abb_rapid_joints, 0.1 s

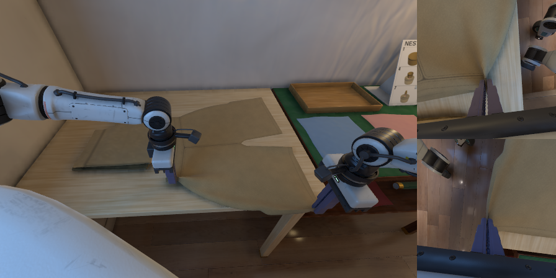R joints 98 22 -122 85 -79 62 -64, 501 -126 810, 0 1 -100, 85 52 0, 3. L joints 80 66 -100 116 78 -76 -7, 382 302 811, -1 0 -100, -85 -52 1, 5. Torso joints 353. Base. Head 29 45. Camera 142 39 1325, 62 34 -70, 48 -88 0
T_ROB_R: MoveAbsJ [97.8,22.0,-122.2,84.6,-78.5,61.7,-64.0], vmax, fine, tool0;
T_ROB_R: g_MoveTo 2.9;
T_ROB_L: MoveAbsJ [80.3,66.4,-99.6,116.3,78.4,-75.6,-6.7], vmax, fine, tool0;
T_ROB_L: g_MoveTo 5.4;
Set_torso [352.9];
Set_base [0.0,0.0,0.0];
Set_head [28.5,44.8];

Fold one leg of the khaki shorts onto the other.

T_ROB_R: MoveAbsJ [98.3,22.9,-122.4,86.2,-79.0,61.5,-63.3], vmax, fine, tool0;
T_ROB_R: g_MoveTo 5.7;
T_ROB_L: MoveAbsJ [80.2,66.4,-99.6,117.2,78.1,-75.7,-6.2], vmax, fine, tool0;
T_ROB_L: g_MoveTo 0.0;
